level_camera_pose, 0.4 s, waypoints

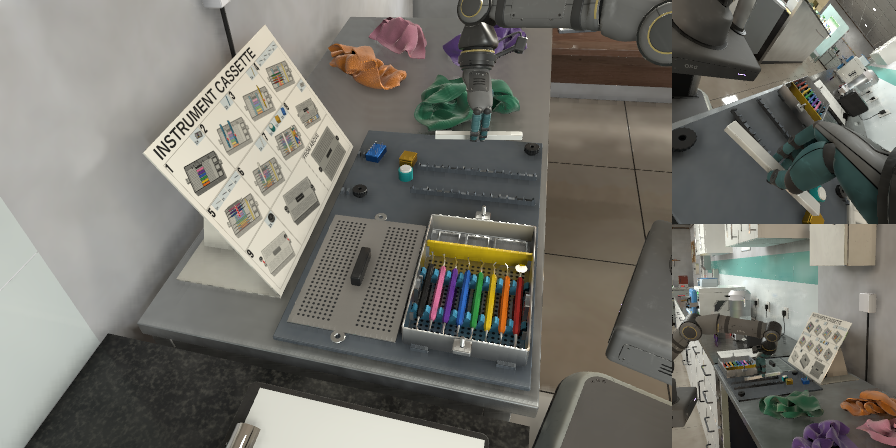R 209 567 853, 1 100 6, -19 6 -98, 9, tips 12 27 105, 18 49 106, 3 49 106. Base. Camera 642, -7 67 74, 99 11 0
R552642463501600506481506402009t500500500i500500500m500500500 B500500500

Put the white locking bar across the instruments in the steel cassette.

R543638423501600505476505403000t501514496i499490497m500495498
